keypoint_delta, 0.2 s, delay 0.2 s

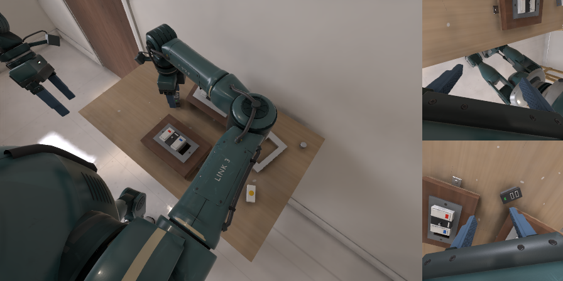R -113 540 431, 0 100 -1, 8 1 100, 64. L -394 458 338, 38 87 -32, 39 -47 -80, 110. Base. Camera 647, 2 90 44, 100 -2 0

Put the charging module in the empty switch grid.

R495515541513501501487500501 L500500500500500500500500500 B500500500
